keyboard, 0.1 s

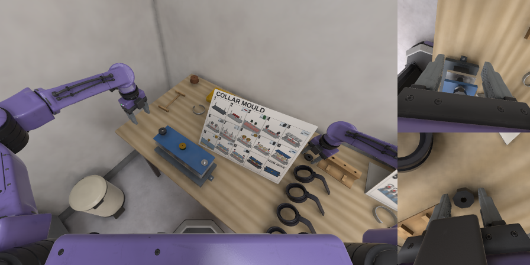R 548 692 341, -1 100 0, -43 0 90, 50. L -264 530 464, 0 100 0, 55 0 83, 66. Base. Head 0 55. Camera 1512, 0 82 57, 100 0 0

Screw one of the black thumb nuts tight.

-
